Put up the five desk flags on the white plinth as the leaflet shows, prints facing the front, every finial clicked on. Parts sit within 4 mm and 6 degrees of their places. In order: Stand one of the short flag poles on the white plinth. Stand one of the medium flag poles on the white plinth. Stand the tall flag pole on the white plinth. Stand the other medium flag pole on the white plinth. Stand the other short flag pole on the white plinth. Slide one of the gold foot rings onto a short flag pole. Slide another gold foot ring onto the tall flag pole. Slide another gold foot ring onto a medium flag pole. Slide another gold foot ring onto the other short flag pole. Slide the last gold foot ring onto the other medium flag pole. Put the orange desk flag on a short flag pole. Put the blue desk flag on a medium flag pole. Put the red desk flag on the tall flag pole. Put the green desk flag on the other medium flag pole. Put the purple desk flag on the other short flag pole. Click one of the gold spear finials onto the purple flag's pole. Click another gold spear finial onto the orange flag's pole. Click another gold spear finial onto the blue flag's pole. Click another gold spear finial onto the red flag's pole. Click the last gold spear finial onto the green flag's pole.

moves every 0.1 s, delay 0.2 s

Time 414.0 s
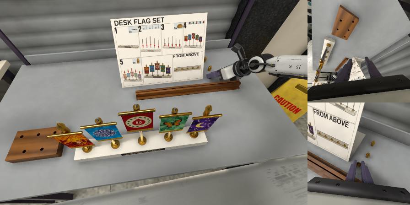C554 R576633389471576557589499546017e617540292 L385573314545574549426501567051e366531207 E490555

R500482499
R499475498
R499478498
R500490499
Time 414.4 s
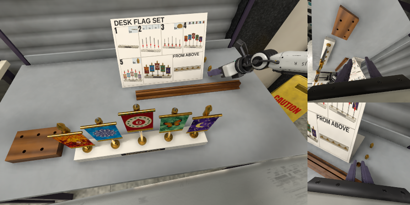C554 R576628389471576558589499546017e619538291 L385573314545574549426501567051e366531207 E490555

hold
hold
hold
R497479493500498500500e510496489 Le500507501
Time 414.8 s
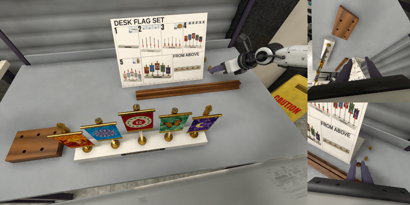C554 R576623388471576557589499546017e620535289 L385573314545574549426501567051e366531207 E490555

R495459485500496500500e517489479
R493452480500494500500
R489453479500493501500
R483460477499490500500
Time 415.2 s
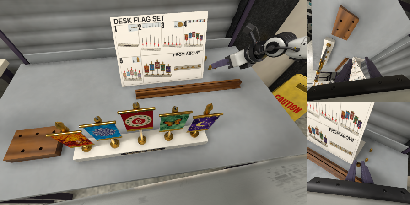C554 R575610384468576557587499550017e624532284 L385572314545574549426501567051e366531207 E490555

R477464476499486500500
R469467474499484500500
R464469472500482500500
R464471472500482500500
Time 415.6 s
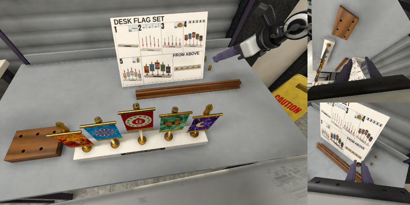C554 R567593374459576550577499563017e629528276 L385572314545574549426501567051e366531207 E490555

R467472472499482501500
R468473472499482501500
R467473472500482500500e496490505
R465474473500483500500e493488509
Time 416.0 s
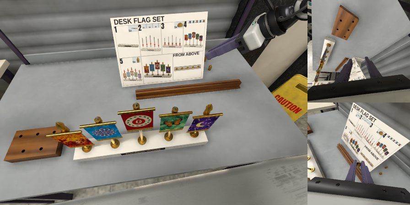C554 R551580362447576537557500582017e630526275 L385572314545574549426501567051e366531207 E490555

R464477474500483500500
R462481474499484500500
R461485473499485500500
R458488473500485501500
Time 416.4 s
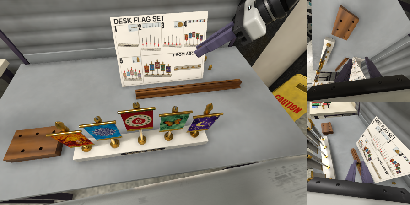C554 R536569350440576523534499594017e627522278 L385571314545574549426501567051e366531207 E490555

R456490474500485501500e483489519
R457492475500486500500
R458493476500487500500
R455493475500487501500
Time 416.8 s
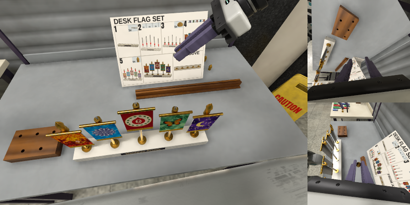C554 R517564338436577508512499599017e621517287 L385571314545574549426501567051e366531207 E490555

R453493474500487501500
R454495475500487500500e467490522
R457495476500487501500e466490520
R459494478500487501500
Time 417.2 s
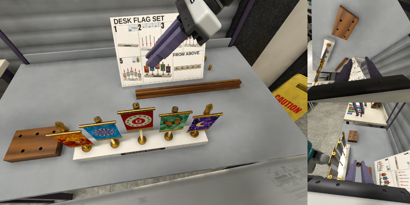C554 R496561327436577495492499600017e609513297 L385571314545574549426501567051e366531207 E490555

R459493478500487501500
R458493477500487500500
R458494475500488500500
R465498468500490501500
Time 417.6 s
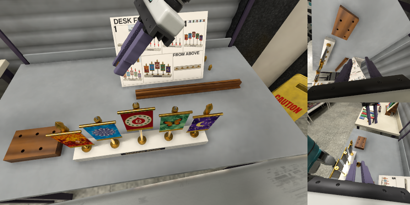C554 R477558317438577482471499596017e593510306 L385571314545574549426501567051e366531207 E490555

R475502462500492501500e479495504
R488505458e491492499
R498508459500499500500e501491497
R501512474e502498499
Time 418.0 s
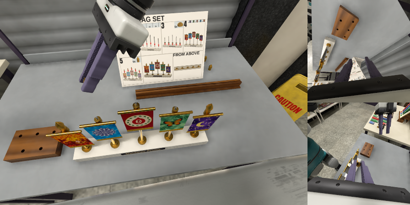C554 R464558302442577473458500591017e578508310 L385572314545574549426501567051e366531207 E490555

R501515492e500504501
R500515500e500507502
R500510501e501505502
R501505500e501502501
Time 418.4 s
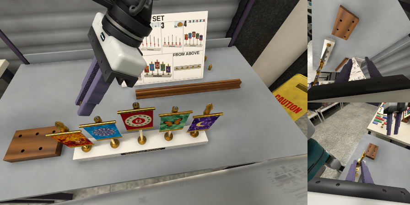C554 R464563292442577473458499591017e578506310 L385571314545574549426501567051e366531207 E490555

R501502500e501500500
hold
hold
hold
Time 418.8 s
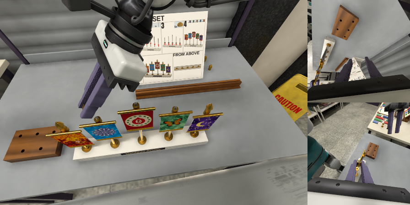C554 R464566293441576473458499591017e578508310 L385572314545574549426501567051e366531207 E490555

R502501500
R504503500
R505504500
R504504501
R503505501
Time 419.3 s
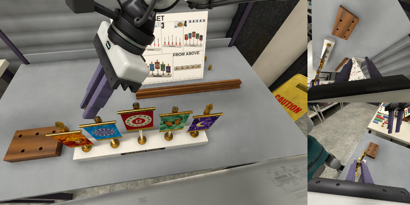C554 R465567293442577473458499591017e579508310 L385571314545574549426501567051e366531207 E490555

R501506500
R500505500
R500504500
hold
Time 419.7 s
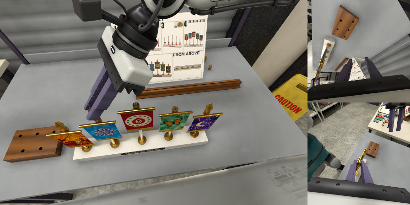C554 R466569293442577473458499591017e580509310 L385571314545574549426501567051e366531207 E490555

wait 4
R500501500
R501502500
R501502500
R500501501
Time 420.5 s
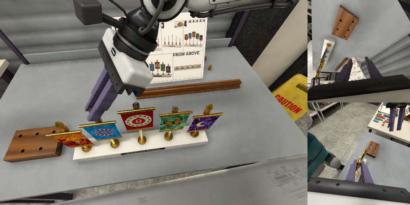C554 R466570293442577473458499591017e580510310 L385571314545574549426501567051e366531207 E490555

hold
R500501500
R500501499
R500501499
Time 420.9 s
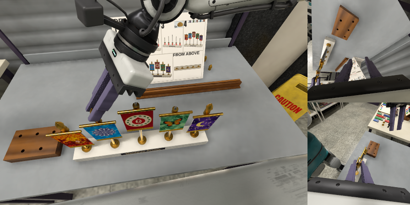C554 R466570293442577473458499591017e580510311 L385571314545574549426501567051e366531207 E490555

R500501500
R500502501
hold
R500501499
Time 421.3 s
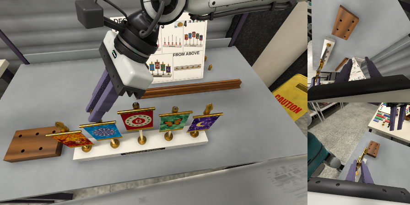C554 R466571293442577473458499591017e580510311 L385571314545574549426501567051e366531207 E490555

hold
hold
R499501500
hold
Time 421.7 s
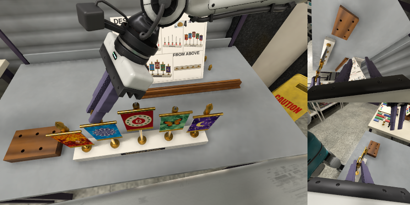C554 R466571293442577473458500591017e580511311 L385571314545574549426501567051e366531207 E490555

R500501501
hold
R501501500
hold
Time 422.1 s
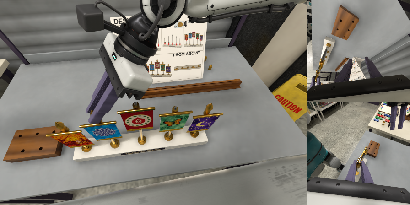C554 R466572293442577473458499591017e580511311 L385571314545574549426501567051e366531207 E490555

R500501500
R500501501
R500501501
R500501500
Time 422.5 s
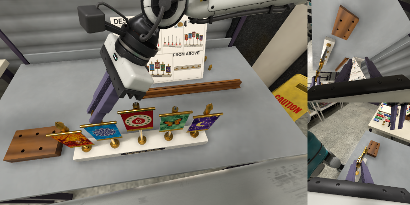C554 R466572293442577473458499591017e580511311 L385571314545574549426501567051e366531207 E490555

R499501500
hold
R500501500
hold
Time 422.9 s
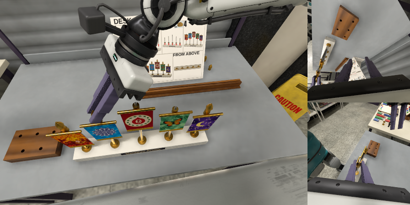C554 R466573293441576473458499591017e580511311 L385571314545574549426501567051e366531207 E490555

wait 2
R500501501
R500502502
R500502502
R500502502
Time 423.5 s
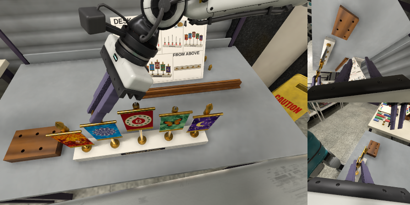C554 R466573293441576473458499591017e580511311 L385571314545574549426501567051e366531207 E490555

hold
R500503500
R500503499
R500504499
R500505499
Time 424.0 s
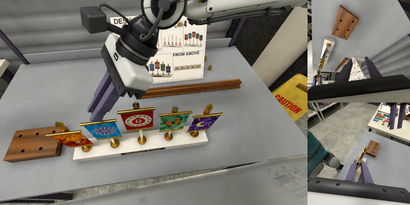C554 R466573294441576473458499591017e580512311 L385571314545574549426501567051e366531207 E490555

hold
R501506499
R501507499
R501508499
R501509500
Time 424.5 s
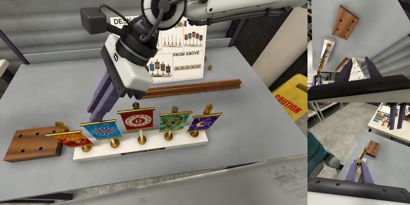C554 R466573294441576473458499591017e580512311 L385571314545574549426501567051e366531207 E490555

hold
R501509499
hold
hold
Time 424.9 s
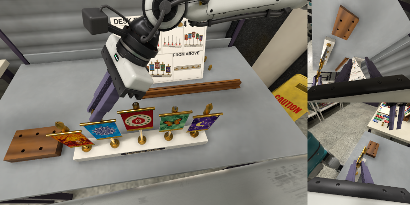C554 R465573294440575473458499591017e580513311 L385571314545574549426501567051e366531207 E490555

hold
R502505499
R502501499
R500498499
R499496499
hold
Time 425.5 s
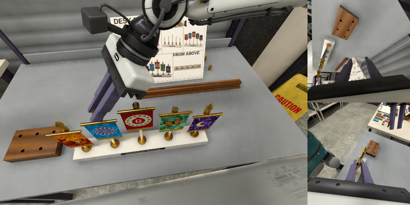C554 R466573294441576473458499591017e580512311 L385571314545574549426501567051e366531207 E490555

hold
hold
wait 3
R501501500499500500500
R501502500
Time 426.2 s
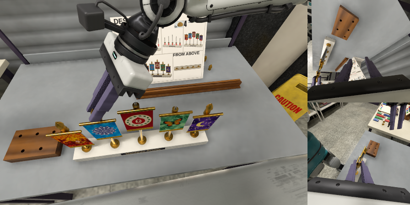C554 R466572294442577473458499591017e580511311 L385571314545574549426501567051e366531207 E490555

hold
R500502500
R500502500
R499502500
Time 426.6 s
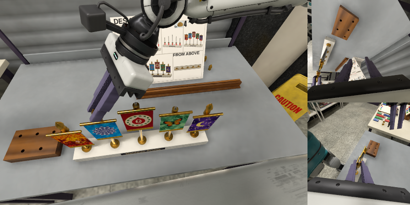C554 R466572294441576473458499591017e580512311 L385571314545574549426501567051e366531207 E490555

R499503500
hold
R500500500
hold
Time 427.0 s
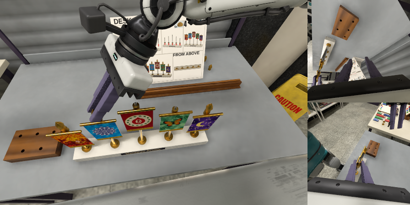C554 R466573294441576473458500591017e580512311 L385571314545574549426501567051e366531207 E490555

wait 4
R501500500500500500524
hold
R500500500
hold
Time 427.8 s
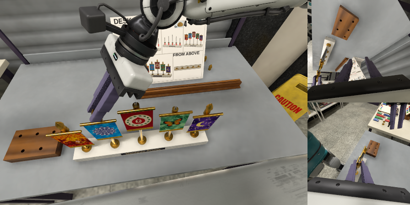C554 R466573294441576473458500591017e580512311 L385571314545574549426501567051e366531207 E490555

hold
hold
R500496500
R501486500
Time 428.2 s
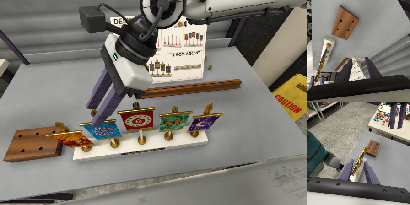C554 R466573294441576473458500591041e580512311 L385571314545574549426501567051e366531207 E490555

R502474501
R502464501
R501465500
R500481499
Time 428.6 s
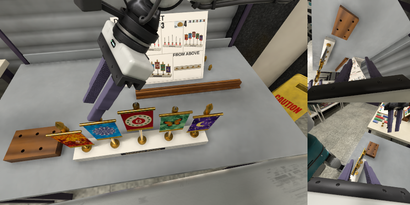C554 R466564294441576473458500591041e580510310 L385571314545574549426501567051e366531207 E490555

hold
hold
hold
R500500500
R504498507500501500500
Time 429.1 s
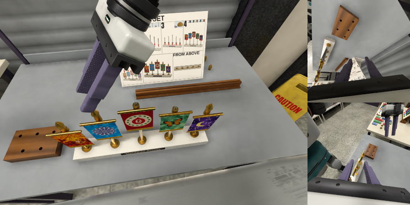C554 R467557294442576473458500591041e581507309 L385571314545574549426501567051e366531207 E490555

R512493523500505500500
R519490536500508500500
R523493542500509500500e522501493
R525498543500509500500e522503492
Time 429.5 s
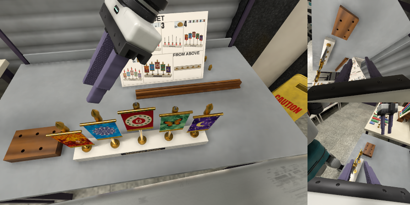C554 R470555301440576476462500593041e584507308 L385571314545574549426501567051e366531207 E490555

R527501542501510500500e522505492
R529503540501512500500e524506491
R535506536500514500500e528506488
R539509531500515500500e532506483
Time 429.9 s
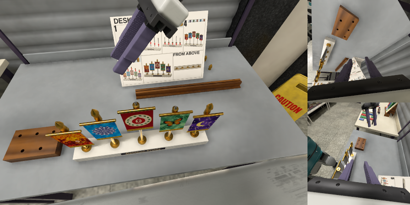C554 R482554319437576486477499597041e594509305 L385571314545574549426501567051e366531207 E490555

R542510525500515500500
R542510522500516499500
R541510521500516499500
R540510520500516500500
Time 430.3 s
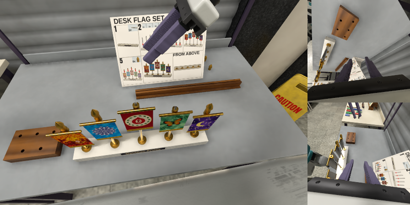C554 R500558332435576500500500600041e607512298 L385571314545574549426501567051e366531207 E490555

R540509520500516500500
R541509521500516499500e521505478
R542510523500516499500
R543511524500516499500
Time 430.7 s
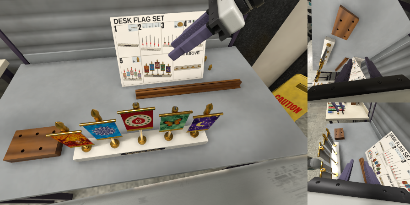C554 R518562341437576516525500597041e620516288 L385571314545574549426501567051e366531207 E490555

R544511524500516500500
R544510524500516500500
R544511523500516499500
R544513523500516499500
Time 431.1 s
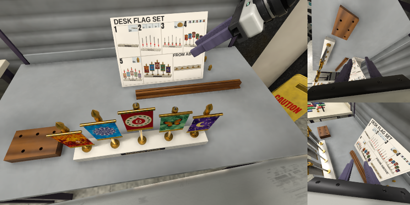C554 R537567352443576531548500588041e627521278 L385572314545574549426501567051e366531207 E490555

R542515525500516500500
R538518527500515500500
R533522530500514499500e499501502
R529525532500513499500e496499507
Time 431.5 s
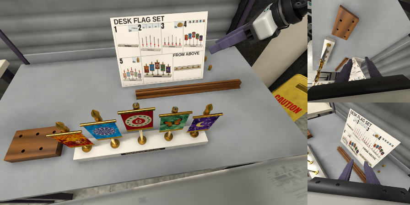C554 R556574363452576544567500574041e631525272 L385572314545574549426501567051e366531207 E490555

R525528532501511500500e494501512
R521531532501509500500
R519533534500508500500
R516534535500507499500
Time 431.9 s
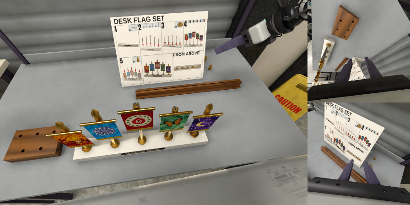C554 R569586377461576552580500560041e630526275 L385572314545574549426501567051e366531207 E490555

R514533534501507499500
R513533532501508500500
R511536531501507500500
R508539527501504500500
